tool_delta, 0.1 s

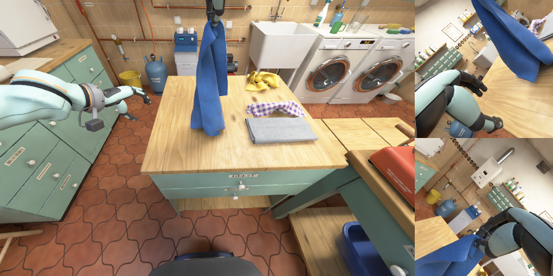R 16 69 399, -10 90 42, -24 -44 87, 1, tips 13 36 102, 18 50 105, 4 48 104. L -204 277 344, 20 93 32, -48 37 -79, 51, tips 12 -7 104, 18 -72 105, 3 -71 105. Base. Head -3 34. Camera 1241, 1 77 64, 100 -2 0

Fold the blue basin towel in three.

R501488488501503490499t502516492i499484493m500494497 L502505494500502506501t500500500i500500500m500500500 E500501
